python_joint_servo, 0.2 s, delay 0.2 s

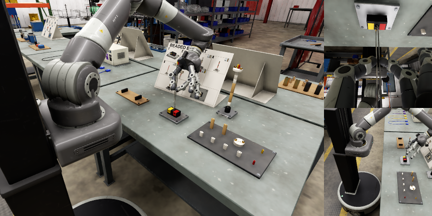R joints -36 52 -47 82 -27 129 22, 518 38 156, -70 -14 -70, 14 -99 6, 4, tips 0 -15 175, 30 100 175, 0 12 177, -30 96 176. Torso joints 709. Camera -52 -535 504, 56 66 -50, 77 -64 2
arm.servo_j([-0.625, 0.916, -0.815, 1.427, -0.468, 2.248, 0.379])
arm.gripper.move(0.004)
arm.move_thumb(0.000, -0.015, 0.175)
arm.move_index(0.030, 0.100, 0.175)
arm.move_middle(0.000, 0.012, 0.177)
arm.move_ring(-0.030, 0.096, 0.176)
torso.move(0.709)

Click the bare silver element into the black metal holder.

arm.servo_j([-0.626, 0.922, -0.815, 1.430, -0.456, 2.236, 0.386])
arm.gripper.move(0.000)
arm.move_thumb(0.000, 0.003, 0.167)
arm.move_index(0.030, 0.099, 0.175)
arm.move_middle(0.000, -0.015, 0.164)
arm.move_ring(-0.030, 0.095, 0.176)
